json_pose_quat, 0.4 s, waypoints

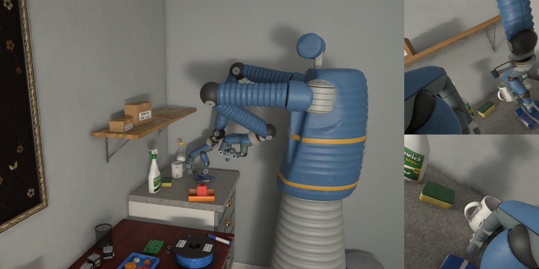R 719 -315 913, -3 0 -100, 99 -10 -3, 59, tips 26 32 198, 37 117 200, 7 117 200, -22 118 194. L 472 -77 1102, 37 -19 -91, -91 12 -40, 0, tips 36 -69 129, 32 -76 198, 11 -70 120, -18 -65 107. Camera 128 1709 1637, 26 -94 -21, -96 -27 0
{"right": {"position": [0.719, -0.315, 0.913], "rotation": [0.010, -0.740, -0.672, 0.011], "gripper": 0.059, "thumb": [0.026, 0.032, 0.198], "index": [0.037, 0.117, 0.200], "middle": [0.007, 0.117, 0.200], "ring": [-0.022, 0.118, 0.194]}, "left": {"position": [0.472, -0.077, 1.102], "rotation": [0.083, -0.632, 0.744, -0.198], "gripper": 0.000, "thumb": [0.036, -0.069, 0.129], "index": [0.032, -0.076, 0.198], "middle": [0.011, -0.070, 0.120], "ring": [-0.018, -0.065, 0.107]}}

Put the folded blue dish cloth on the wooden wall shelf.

{"right": {"position": [0.719, -0.316, 0.896], "rotation": [0.008, -0.741, -0.672, 0.009], "index": [0.037, 0.117, 0.199]}, "left": {"thumb": [0.037, -0.070, 0.128], "index": [0.031, -0.077, 0.198], "middle": [0.010, -0.070, 0.119], "ring": [-0.019, -0.064, 0.107]}}
